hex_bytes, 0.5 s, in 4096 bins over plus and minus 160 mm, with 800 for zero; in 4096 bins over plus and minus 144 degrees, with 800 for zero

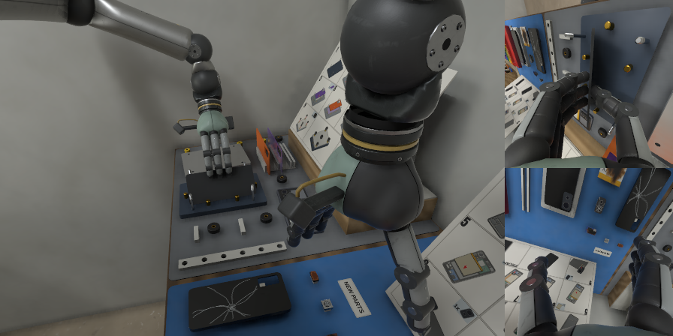R 99 271 225, 0 100 0, -57 0 82, 126, tips 0 -75 145, 23 74 147, 0 74 147, -23 74 147. L -101 391 630, 13 76 -63, -14 64 75, 0, tips 0 10 145, 23 -8 147, 0 -8 146, -23 -6 146. Base. Camera 464, -3 53 85, 100 5 0

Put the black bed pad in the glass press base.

8008008008008008000008008008008008008008008008008008008008048DD823800800800FFF80080E7FD8007F48098007E68028007F380A800800800
